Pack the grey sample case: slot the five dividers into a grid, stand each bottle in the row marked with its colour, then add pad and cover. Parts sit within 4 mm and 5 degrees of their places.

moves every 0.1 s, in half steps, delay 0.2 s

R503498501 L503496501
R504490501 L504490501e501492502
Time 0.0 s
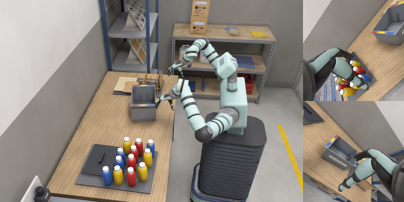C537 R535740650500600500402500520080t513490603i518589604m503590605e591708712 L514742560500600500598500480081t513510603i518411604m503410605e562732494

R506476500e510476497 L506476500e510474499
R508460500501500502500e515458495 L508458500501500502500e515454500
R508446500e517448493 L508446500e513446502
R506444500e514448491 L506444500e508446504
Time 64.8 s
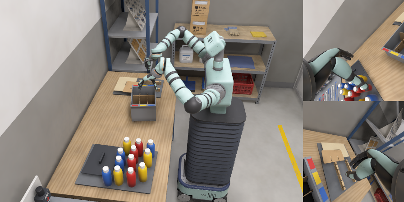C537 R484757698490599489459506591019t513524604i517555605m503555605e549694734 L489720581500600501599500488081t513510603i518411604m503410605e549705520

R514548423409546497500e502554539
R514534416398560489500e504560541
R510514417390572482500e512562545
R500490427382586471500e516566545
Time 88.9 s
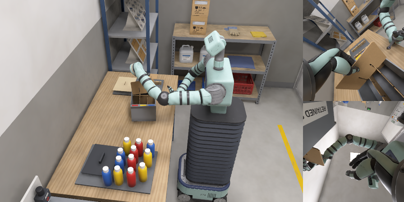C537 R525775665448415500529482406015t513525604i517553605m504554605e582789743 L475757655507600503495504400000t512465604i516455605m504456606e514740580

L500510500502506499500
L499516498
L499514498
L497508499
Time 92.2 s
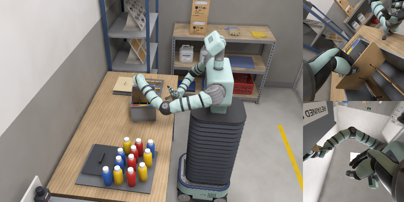C537 R525775665448415500529482406015t513525604i517553605m504554605e582789743 L476781655499600506491506401000t512465604i516455605m504456606e518757576

L502554499
L500554500
L499546498
L501534497t500485494m500507496
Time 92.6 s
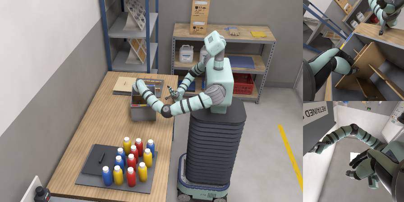C537 R525775665448415500529482406015t513525604i517553605m504554605e582789743 L477793655499600506491506401000t512465604i516455605m504456606e520763577

L499524498
L499520498
hold
L500502500m501506497
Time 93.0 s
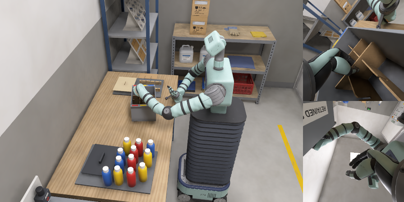C537 R525775665448415500529482406015t513525604i517553605m504554605e582789743 L477800655499600506491506401000t512466604i516455605m503456605e521766577

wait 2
Lt500488496i500508497m500505498
Lt500496499i500503499m500502499
Lt500501500i500499500m500499500
Lt500501500i500499500
Lt500502500i500498500m500498500
Lt500502500i500498500m500497500
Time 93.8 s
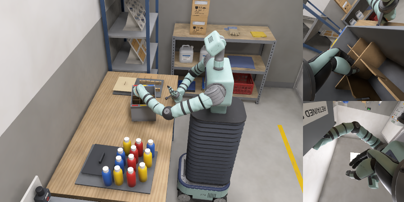C537 R525775665448415500529482406015t513525604i517553605m504554605e582789743 L477800655499600506491506401002t512468605i516453605m504454606e522767577

Lt500505500i500495500m500494500
hold
Li501497500
hold
Li501500500
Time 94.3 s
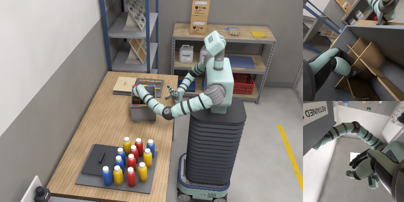C537 R525775665448415500529482406015t513525604i517553605m504554605e582789743 L477800655499600506491506401012t512473605i517448605m504449606e522767577

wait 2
R503484501 L499482498
R503466503 L499464498
R504448505 L501446497
R504444507 L506432498
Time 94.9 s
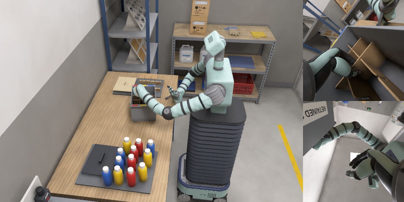C537 R525773665447415500528482406015t513525604i517553605m504554605e582788745 L476798655499600506491506401012t512473605i517448605m504449606e521765577

R506448506 L506422498
R506458505 L502420493
R501476504 L499418477
R500492500 L496416459
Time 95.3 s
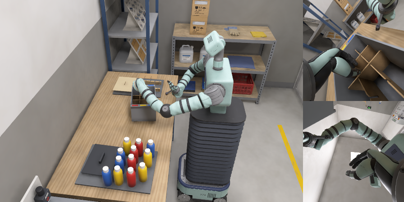C537 R525762667447415500528482406015t513525604i517553605m504554605e582783749 L476783655499600506491506401012t512473605i517448605m504449606e518757575

L496416453
L499420454
L500438465
L501458477
